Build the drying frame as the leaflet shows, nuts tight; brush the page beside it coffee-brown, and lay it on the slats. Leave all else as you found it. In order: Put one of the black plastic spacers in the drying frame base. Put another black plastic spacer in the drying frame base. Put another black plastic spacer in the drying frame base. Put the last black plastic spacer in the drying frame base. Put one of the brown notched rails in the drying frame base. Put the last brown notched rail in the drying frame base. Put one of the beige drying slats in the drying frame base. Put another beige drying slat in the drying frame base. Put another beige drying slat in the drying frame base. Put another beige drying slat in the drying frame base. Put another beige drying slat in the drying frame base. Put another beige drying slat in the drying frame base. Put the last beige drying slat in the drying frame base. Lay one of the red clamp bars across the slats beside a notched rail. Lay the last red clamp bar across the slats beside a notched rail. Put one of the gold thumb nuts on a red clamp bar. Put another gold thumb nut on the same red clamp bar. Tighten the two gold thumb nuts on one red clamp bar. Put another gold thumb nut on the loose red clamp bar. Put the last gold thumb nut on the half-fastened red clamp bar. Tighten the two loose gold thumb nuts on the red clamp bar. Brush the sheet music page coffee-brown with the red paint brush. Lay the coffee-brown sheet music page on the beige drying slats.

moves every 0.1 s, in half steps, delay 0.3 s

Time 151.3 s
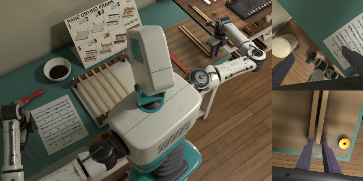C557 R605857540500600500583500556016e626777469 L386810386500600500497500600128e400767316

R505500503
R508498505
R512498508
R512500508
R512502508
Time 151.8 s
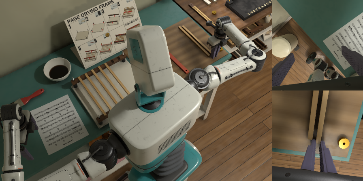C557 R606857541500600500583500556011e626777469 L386810386500600500497500600128e400767316

R508502505
hold
R500500500500500500515
R500500500500500500510
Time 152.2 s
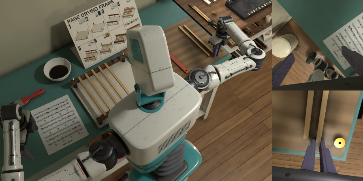C557 R608857542500600500583500556011e626776470 L386810386500600500497500600128e400767316

hold
hold
hold
hold
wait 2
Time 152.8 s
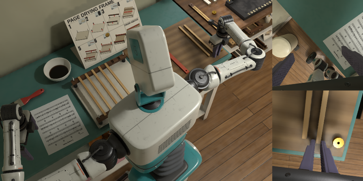C557 R609857543500600500583500556021e626776470 L386810386500600500497500600128e400767316

R500484500
R498466503500500500507
R487444513
R471430526
R452436545
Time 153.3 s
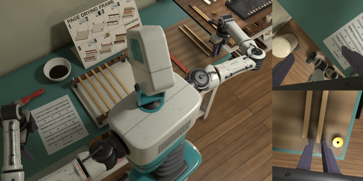C557 R609855543499600501583500556021e626776470 L386810386500600500497500600128e400767316

R438452558498500499500
R431462565
R429466568
R430468567
